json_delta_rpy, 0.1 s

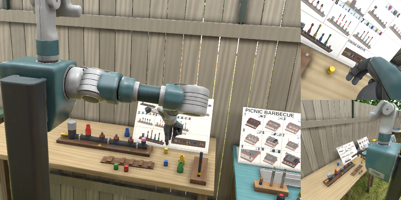R 468 -387 117, 0 1 -100, 98 -19 0, 43, tips 15 18 124, 24 76 125, 6 75 125, -10 40 66, -21 39 60. Base. Camera -869 -568 745, 93 20 -30, 22 -97 5

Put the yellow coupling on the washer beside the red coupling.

{"arm": {"position": {"x": -1.9, "y": -15.3, "z": -5.9}, "rotation": {"roll": -0.1, "pitch": -0.2, "yaw": 0.8}, "grip": 0.45}}
